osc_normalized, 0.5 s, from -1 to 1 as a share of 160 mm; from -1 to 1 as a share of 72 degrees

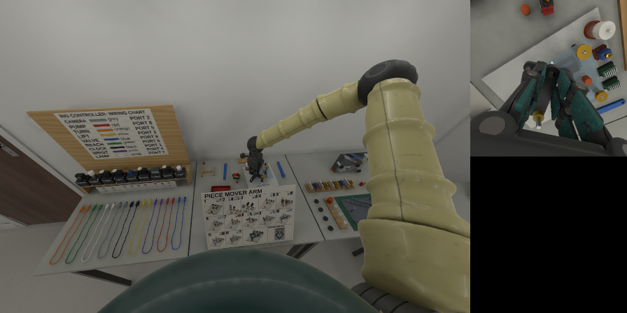R 725 -177 116, 8 -7 -99, 75 -66 10, 18. Base. Head -5 45. Camera 132 -8 851, 70 -6 -71, -9 -100 0

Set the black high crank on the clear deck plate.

[0.144, -0.512, -0.084, -0.001, 0.001, 0.014, 1.00, 0.000, 0.000, 0.000, 0.000, 0.000]
